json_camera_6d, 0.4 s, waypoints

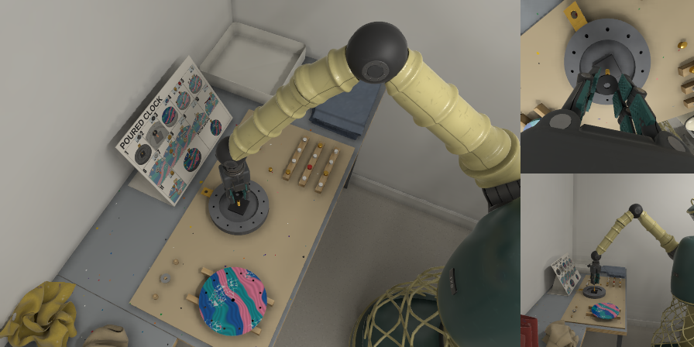R -72 59 1381, 2 51 86, 94 -30 15, 33. Base. Camera 1336, -1 -51 -86
{"arm": {"position": [-0.072, 0.059, 1.381], "rotation": [-0.333, -0.808, 0.486, 0.943, -0.295, 0.155], "gripper": 0.033}, "base": [0.000, 0.000, 0.000]}

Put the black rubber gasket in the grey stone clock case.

{"arm": {"position": [-0.070, 0.058, 1.384], "rotation": [-0.333, -0.808, 0.486, 0.943, -0.297, 0.153], "gripper": 0.023}, "base": [0.000, 0.000, 0.000]}
